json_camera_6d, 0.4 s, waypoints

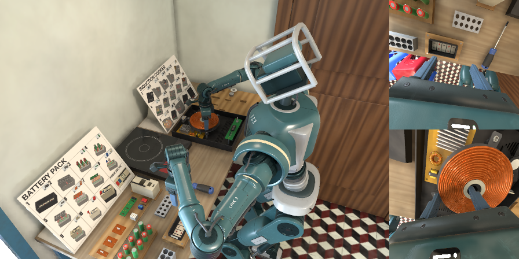R 58 -33 1584, 4 77 64, -11 -63 77, 67. L -53 240 1104, 4 77 64, 40 -60 69, 80. Base. Camera 1856, -4 -77 -64
{"right": {"position": [0.058, -0.033, 1.584], "rotation": [-0.993, 0.103, -0.058, -0.111, -0.632, 0.767], "gripper": 0.067}, "left": {"position": [-0.053, 0.240, 1.104], "rotation": [-0.915, -0.227, 0.335, 0.402, -0.601, 0.691], "gripper": 0.080}, "base": [0.000, 0.000, 0.000]}

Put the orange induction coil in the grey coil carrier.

{"right": {"position": [0.058, -0.032, 1.584], "rotation": [-0.993, 0.103, -0.058, -0.111, -0.634, 0.766], "gripper": 0.082}, "left": {"position": [-0.053, 0.240, 1.104], "rotation": [-0.915, -0.227, 0.335, 0.402, -0.601, 0.691], "gripper": 0.080}, "base": [0.000, 0.000, 0.000]}
